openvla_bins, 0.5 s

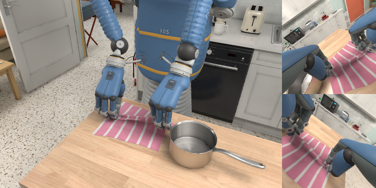R -123 88 1127, -1 82 57, -34 53 -77, 8, tips 27 60 196, 36 95 198, 7 93 199, -22 92 194. L 84 117 1018, -1 82 58, 55 -48 68, 0, tips 25 -62 198, 37 -84 201, 8 -81 198, -22 -81 194. Camera 737, 1 -82 -57

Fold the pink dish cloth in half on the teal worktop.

128 124 126 128 128 128 21 128 127 129 128 129 128 128 128 129 128 127 128 128 128 128 128 128 128 0 128 128 128 128 128 128 128 128 128 128 128 128
